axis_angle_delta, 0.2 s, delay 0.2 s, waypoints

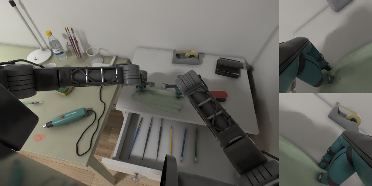R 565 -201 875, -1 1 -100, 100 0 -1, 9, tips 15 23 124, 21 46 124, 4 48 125, -12 47 122. L 561 -26 876, -1 0 -100, -100 1 1, 2, tips 14 -34 126, 21 -51 126, 3 -50 127, -12 -47 122. Base. Camera 70 -158 1523, 57 17 -80, 22 -97 -5

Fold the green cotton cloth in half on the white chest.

right position: -0.4 -0.1 -0.4; rotation: -0.47 0.81 -0.35 0.6; gripper: 0.0; thumb: 0.2 1.9 -0.3; index: -0.1 -0.6 -0.2; middle: 0.0 -0.2 -0.2; ring: 0.0 0.0 0.0
left position: -0.4 0.2 -0.5; rotation: 0.45 0.87 0.22 0.4; gripper: 0.0; thumb: 0.1 -1.5 -0.4; index: -0.1 0.7 -0.2; middle: 0.1 0.6 -0.3; ring: 0.0 0.0 0.0
base: -0.1 0.0 0.0
